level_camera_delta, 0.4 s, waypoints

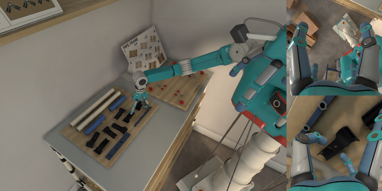R -15 799 734, 0 100 0, -83 0 55, 40, tips 0 -27 111, 97 0 108, 0 27 111, -95 0 110. L 237 223 239, 0 100 0, -51 0 86, 126, tips 0 73 123, 73 0 123, 0 -73 123, -73 0 123. Base. Camera 1616, 0 70 72, 100 0 0

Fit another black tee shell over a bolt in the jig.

R500500501500500500489t500505500i500500500m500496500r497500497 L500500500 B500500500
